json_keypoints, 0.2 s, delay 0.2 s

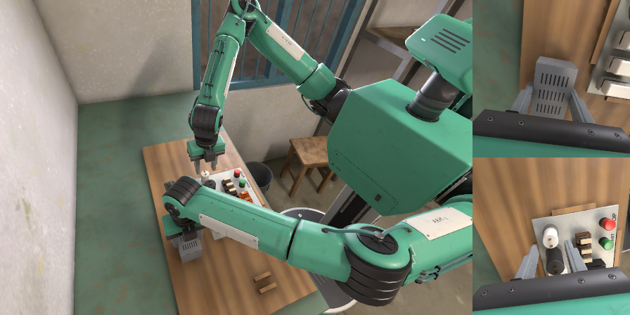R 517 -313 110, 0 0 -100, -99 14 0, 45. L 663 -132 66, 0 0 -100, -99 14 0, 58. Base. Camera 764 166 725, -43 -55 -71, -85 52 11
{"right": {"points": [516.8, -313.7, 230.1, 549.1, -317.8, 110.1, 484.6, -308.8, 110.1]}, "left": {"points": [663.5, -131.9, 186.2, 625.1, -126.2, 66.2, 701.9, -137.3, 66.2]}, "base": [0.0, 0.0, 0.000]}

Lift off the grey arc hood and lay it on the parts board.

{"right": {"points": [518.3, -315.2, 195.6, 550.5, -319.3, 75.5, 486.0, -310.2, 75.6]}, "left": {"points": [666.2, -133.0, 175.5, 631.3, -127.6, 55.5, 701.6, -137.9, 55.6]}}
